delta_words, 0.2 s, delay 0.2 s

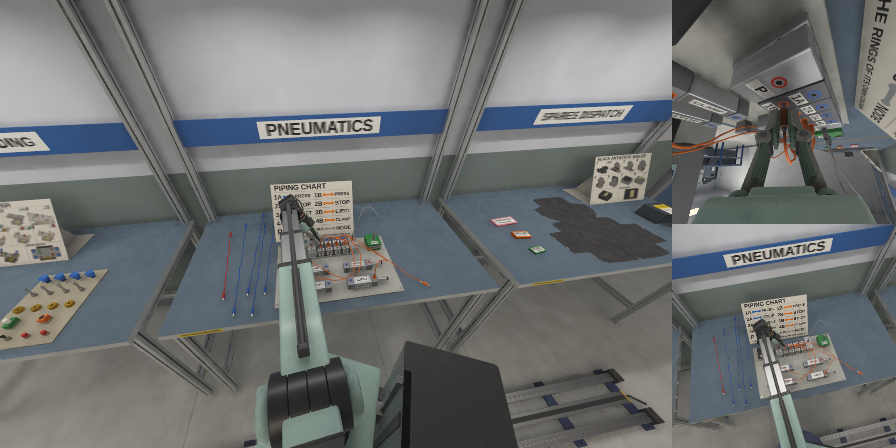R -87 764 772, 54 82 -20, 34 0 94, 10. Base. Camera 852, 0 65 76, 100 0 0

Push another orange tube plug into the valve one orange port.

R down 7 near 1 tipaway 0 close 10
